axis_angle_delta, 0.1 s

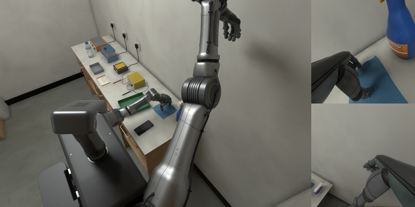R 699 122 1627, 0 0 -100, 100 0 0, 114, tips 18 -13 147, 25 124 148, 5 125 149, -15 125 145, -33 123 122. L 680 460 870, 1 0 -100, -100 -9 -1, 40, tips 18 -15 148, 18 -95 149, 7 -52 89, -12 -48 79, -25 -46 71. Camera 76 -340 2038, 35 57 -74, 83 -56 -3

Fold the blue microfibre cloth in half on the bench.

right position: 0.0 0.0 0.0; rotation: -0.09 0.92 -0.37 0.1; thumb: 0.0 0.0 0.0
left position: -0.5 0.1 0.7; rotation: -0.03 0.02 -1.00 2.3; gripper: 3.7; thumb: 0.0 -0.3 0.0; index: 0.0 0.2 0.0; middle: 0.0 0.0 -0.1; ring: 0.0 0.0 0.0; little: 0.0 0.0 0.0
